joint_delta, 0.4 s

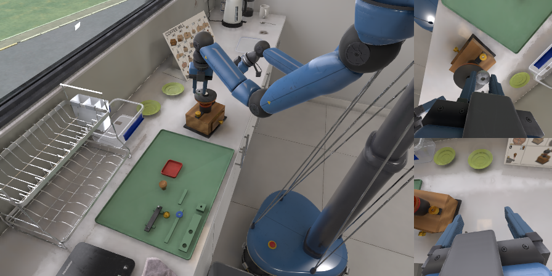R joints 6 8 95 19 -67 -29, 621 -206 1002, 61 23 -75, 36 -93 0, 94. L joints -15 32 84 -1 -110 136, 613 79 1087, 11 -2 -99, 84 53 8, 31. Torso joints 822. Base. Camera 91 845 1737, 37 -59 -71, -84 -54 1

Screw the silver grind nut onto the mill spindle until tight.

L460558406504490688469 B500500500
